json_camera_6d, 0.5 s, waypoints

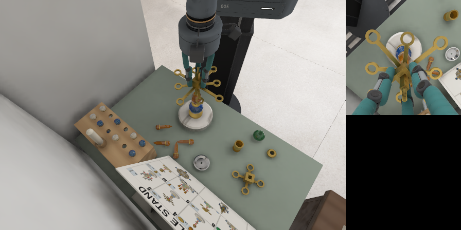R 76 -109 606, 7 50 86, 77 52 -36, 32. Base. Camera 706, -7 -50 -86
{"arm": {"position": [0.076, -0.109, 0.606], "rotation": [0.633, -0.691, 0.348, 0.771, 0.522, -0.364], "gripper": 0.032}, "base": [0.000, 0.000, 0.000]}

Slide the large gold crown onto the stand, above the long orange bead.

{"arm": {"position": [0.077, -0.100, 0.623], "rotation": [0.633, -0.691, 0.349, 0.771, 0.522, -0.364], "gripper": 0.027}, "base": [0.000, 0.000, 0.000]}
